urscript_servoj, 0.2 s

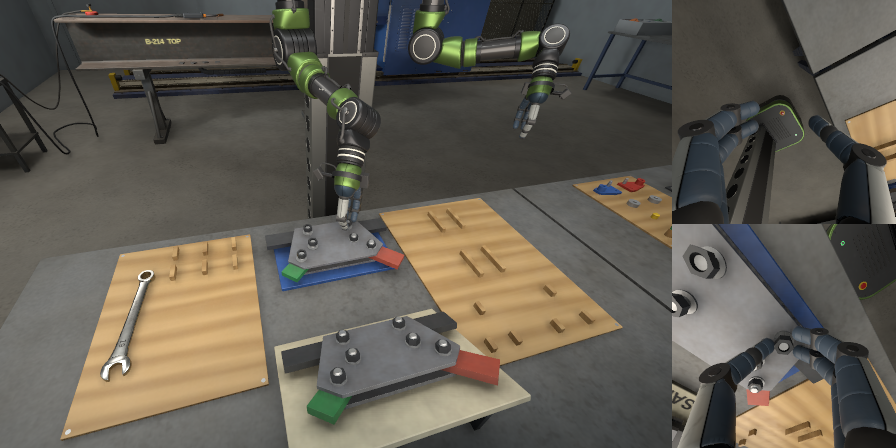R joints -13 1 82 -33 -57 -119, 519 -169 56, 4 3 -100, -82 57 -1, 19, tips 0 -19 145, 12 17 146, -12 17 146. L joints 52 -6 108 40 -97 101, 349 452 164, -1 0 -100, 83 -56 0, 55, tips 0 37 146, 12 -35 146, -12 -36 146. Torso joints 843. Base. Camera 1085 -387 537, -73 25 -63, 29 96 4
servoj([-0.2262, 0.0199, 1.4378, -0.5837, -0.9929, -2.0800]) # right
rq_move(216) # right
set_thumb([0.000, -0.019, 0.145]) # right
set_index([0.012, 0.017, 0.146]) # right
set_middle([-0.012, 0.017, 0.146]) # right
servoj([0.9110, -0.0988, 1.8850, 0.7005, -1.7007, 1.7570]) # left
rq_move(144) # left
set_thumb([0.000, 0.037, 0.146]) # left
set_index([0.012, -0.035, 0.146]) # left
set_middle([-0.012, -0.036, 0.146]) # left
set_torso([0.843])
set_base([0.000, 0.000, 0.0000])

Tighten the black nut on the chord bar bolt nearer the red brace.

servoj([-0.2643, 0.1083, 1.3370, -0.6876, -1.3315, -1.5628]) # right
rq_move(220) # right
set_thumb([0.000, -0.018, 0.145]) # right
set_index([0.012, 0.018, 0.146]) # right
set_middle([-0.012, 0.018, 0.146]) # right
servoj([0.9104, -0.0980, 1.8838, 0.7002, -1.7000, 1.7572]) # left
rq_move(143) # left
set_base([0.000, 0.000, -0.0001])
